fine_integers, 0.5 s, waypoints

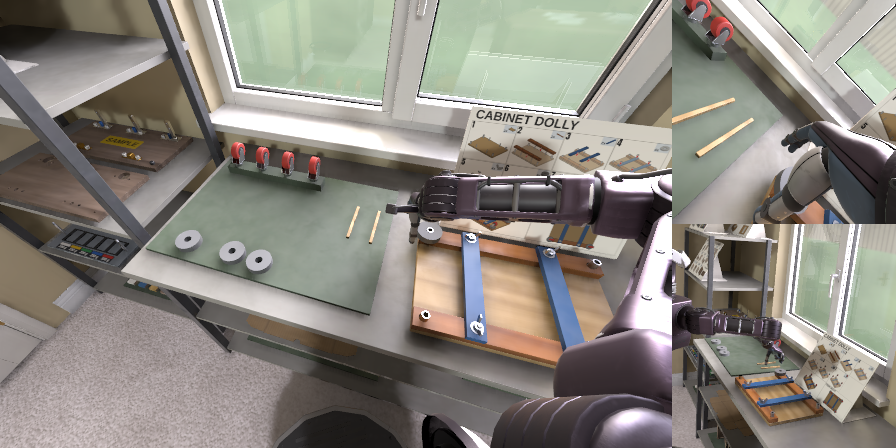R 482 -302 84, 0 0 -100, 91 -42 0, 76, tips 12 -5 104, 20 84 106, 5 84 105, -8 34 55, -18 33 50. Base. Head -15 49. Camera 126 -23 562, 63 -17 -75, -26 -97 0
48159,-30181,8370,-26470,-16912,-75,7637,1247,-523,10438,2037,8386,10560,543,8363,10543,-839,3424,5491,-1808,3292,4990,0,0,0,-2614,8539

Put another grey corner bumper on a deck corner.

52004,-10075,8534,-23377,-20997,16,7660,1255,-530,10441,2030,8381,10563,538,8415,10539,-842,3424,5457,-1755,3295,4911,-9,-5,-3,-2593,8542
